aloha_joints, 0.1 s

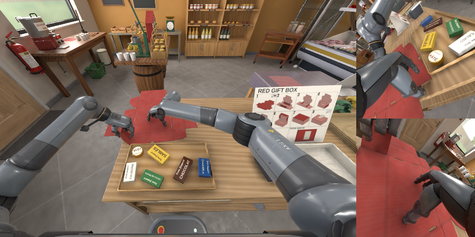R joints 71 19 -74 69 74 -43 1, 633 132 835, 1 1 -100, 46 89 1, 69, tips 17 -12 121, 29 102 124, 6 44 75, -13 40 67. L joints 16 59 -11 110 94 -82 -52, 498 262 881, 1 -1 -100, -13 99 -1, 31, tips 17 -8 124, 25 -68 125, 6 -44 75, -13 -40 67. Torso joints 622. Base. Head 0 46. Camera 128 0 1379, 70 0 -72, 0 -100 0
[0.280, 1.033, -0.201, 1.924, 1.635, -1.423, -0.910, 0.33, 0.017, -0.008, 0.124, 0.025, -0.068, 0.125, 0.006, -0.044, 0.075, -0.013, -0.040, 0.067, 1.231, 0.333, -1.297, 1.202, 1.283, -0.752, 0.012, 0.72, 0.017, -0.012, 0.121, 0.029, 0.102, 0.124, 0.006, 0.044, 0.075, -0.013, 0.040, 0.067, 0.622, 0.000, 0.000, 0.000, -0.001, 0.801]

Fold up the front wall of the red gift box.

[0.287, 1.030, -0.205, 1.915, 1.635, -1.425, -0.912, 0.29, 0.017, -0.009, 0.124, 0.025, -0.062, 0.125, 0.006, -0.044, 0.075, -0.013, -0.040, 0.067, 1.224, 0.319, -1.308, 1.178, 1.286, -0.752, 0.001, 0.56, 0.019, -0.008, 0.122, 0.028, 0.090, 0.127, 0.006, 0.044, 0.075, -0.013, 0.040, 0.067, 0.622, 0.000, 0.000, 0.000, 0.000, 0.801]
